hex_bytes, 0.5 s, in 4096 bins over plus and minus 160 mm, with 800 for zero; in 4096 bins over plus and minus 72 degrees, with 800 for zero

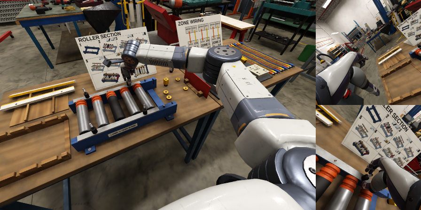R -160 435 594, 0 100 0, -45 0 89, 32, tips 15 23 124, 24 70 126, 6 70 125, -10 40 66, -22 39 59. L -530 170 89, -19 91 38, 41 42 -81, 96, tips 15 12 123, 21 -106 124, 4 -106 125, -13 -107 122, -28 -104 102. Base. Camera 544, 0 72 69, 100 0 0

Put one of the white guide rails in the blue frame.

8427F55AD800800800A047FE7E58007FB8167FF800813800800800800800800800800800800800800800000800800800800800800800800800800800800800800800800800800
